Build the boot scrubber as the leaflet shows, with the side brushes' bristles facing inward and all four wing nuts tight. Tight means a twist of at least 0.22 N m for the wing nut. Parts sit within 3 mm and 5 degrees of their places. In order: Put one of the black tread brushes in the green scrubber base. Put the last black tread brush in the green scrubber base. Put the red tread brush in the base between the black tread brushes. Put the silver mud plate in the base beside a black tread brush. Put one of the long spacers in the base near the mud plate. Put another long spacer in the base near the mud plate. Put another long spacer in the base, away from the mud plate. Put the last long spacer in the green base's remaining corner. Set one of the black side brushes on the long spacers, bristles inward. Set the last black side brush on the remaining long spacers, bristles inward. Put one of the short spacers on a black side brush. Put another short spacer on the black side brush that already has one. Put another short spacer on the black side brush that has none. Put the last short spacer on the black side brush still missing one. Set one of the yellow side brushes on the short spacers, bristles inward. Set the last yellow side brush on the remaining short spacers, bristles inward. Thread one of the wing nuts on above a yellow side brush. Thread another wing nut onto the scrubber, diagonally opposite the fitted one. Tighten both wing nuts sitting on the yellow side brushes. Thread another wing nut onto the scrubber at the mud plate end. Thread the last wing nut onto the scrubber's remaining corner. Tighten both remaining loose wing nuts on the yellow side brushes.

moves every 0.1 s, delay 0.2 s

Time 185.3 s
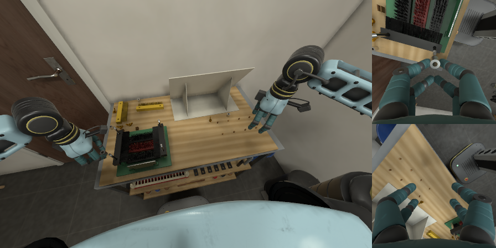C554 R568592323499600502452501412066t518459631i519541631m481541631r481459631e621548268 L417607294500600500544500410012t519516631i519487631m481494628r481507629e372557233 E489554

hold
hold
R500500498
hold
hold
L499500499
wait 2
L499500499
hold
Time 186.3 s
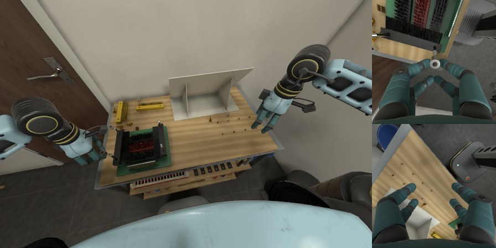C554 R570592323500600501448501415066t518459631i519541631m481541631r481459631e622547266 L417607293500600500544500410012t519516631i519487631m481494628r481507629e372557232 E489554

hold
L500500499
hold
L501500500
L503500500499500500500
L505500501
L507499501498500500500
L507500502
L505502501
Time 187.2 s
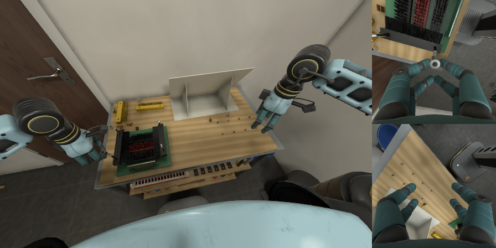C554 R570592323500600501448501415066t518459631i519541631m481541631r481459631e622547266 L418607294500600499544500410012t519516631i519487631m481494628r481507629e372557233 E489554

L503505501
L502507500
L501507499
L500507499
L500507499
